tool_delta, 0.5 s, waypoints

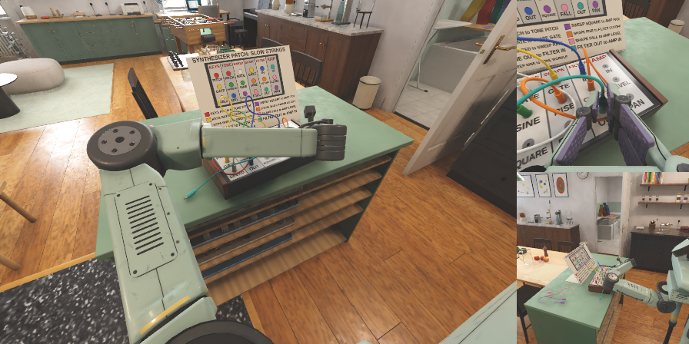R 123 374 560, -7 53 85, 100 0 8, 11. Base. Head -26 43. Camera 471, 0 68 73, 100 0 0

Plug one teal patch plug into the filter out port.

R499500503500480500489 B500500500
